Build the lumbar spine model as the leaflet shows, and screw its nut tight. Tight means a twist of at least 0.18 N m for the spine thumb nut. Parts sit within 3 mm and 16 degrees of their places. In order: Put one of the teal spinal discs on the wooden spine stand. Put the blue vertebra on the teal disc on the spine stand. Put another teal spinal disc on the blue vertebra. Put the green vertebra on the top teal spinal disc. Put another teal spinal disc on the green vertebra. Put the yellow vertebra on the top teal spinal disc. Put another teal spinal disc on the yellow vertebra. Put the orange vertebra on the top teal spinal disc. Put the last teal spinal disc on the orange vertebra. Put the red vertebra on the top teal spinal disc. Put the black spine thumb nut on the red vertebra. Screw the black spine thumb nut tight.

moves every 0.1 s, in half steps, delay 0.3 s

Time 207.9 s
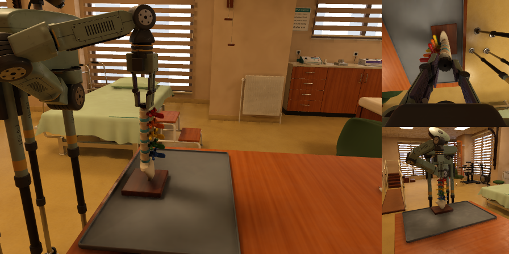C519 R463552457500600500402499519027e386518420

R501502502500560500500e498496501
R499500503500566500500e500498500
R499500503500568500500e500498500
R500500500500570500500e503504498
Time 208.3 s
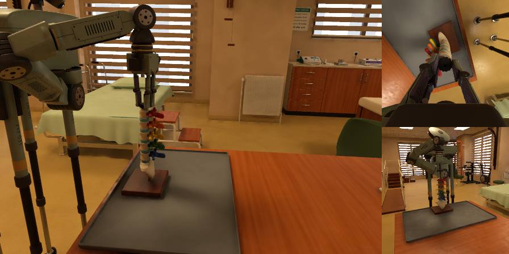C519 R464552457500600501414499551027e385518421

R500500500500570500500e500500500
R500500500500570500500e502504499
R498502501500570500500e500500500
R500502500498572501500e503504498
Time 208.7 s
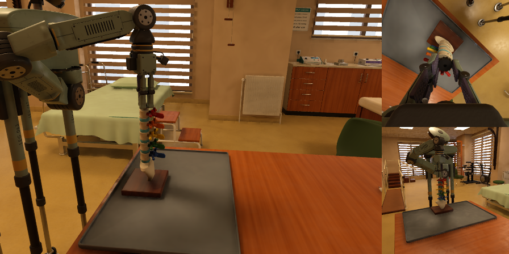C519 R464552457500600501451499587027e385517421

R500502500498570501500e500500500
R500502500500570500500e503504498
R500502500500570500500e500500500
R500502500498572501500e503504498
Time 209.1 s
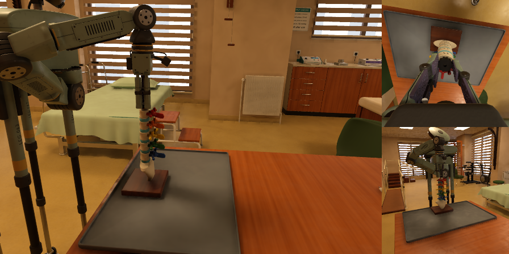C519 R464552457500600500502500600027e386518421

R500502500498572501500
R500500500500570500500e498494504
R500500500500570500500e500498500
R501500502498570501500e504502500
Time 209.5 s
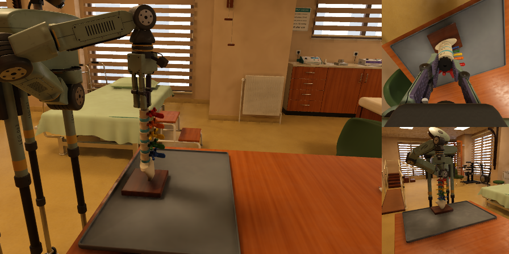C519 R464552457500600500552500585027e386518420

R501500502498570501500e503500501
R501500502500570500500e503502498
R499500503500570500500e502498499
R499500503500570500500e504500500
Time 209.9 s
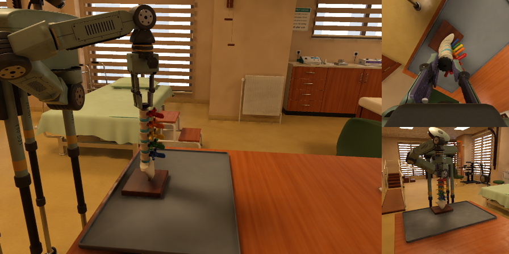C519 R464552457501600500589500546027e385517421

R499500503500570500500e503500501
R502500503500568500500e504504500
R501500502500564500500e504504500
R501500502500558500500
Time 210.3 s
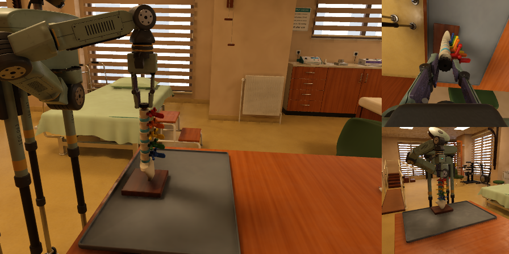C519 R464552456500600499600500495027e386518421

R501500502500544500500e500496500
R501500502500530500500
R501500502500518500500
hold
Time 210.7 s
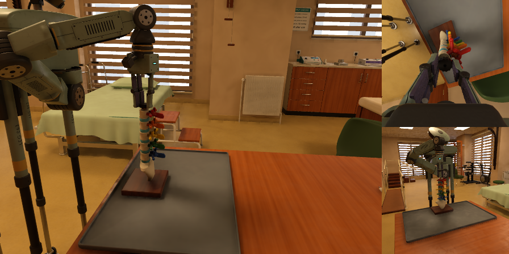C519 R464552456500600499587500451027e385517421

hold
R502500503500498500515
R502500503500498500512
hold
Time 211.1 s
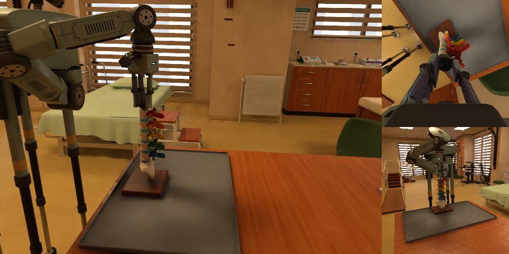C519 R464552456500600499581500441027e385517421

hold
R499500498500496500500
R499498498500478500500
R500498500500454500500
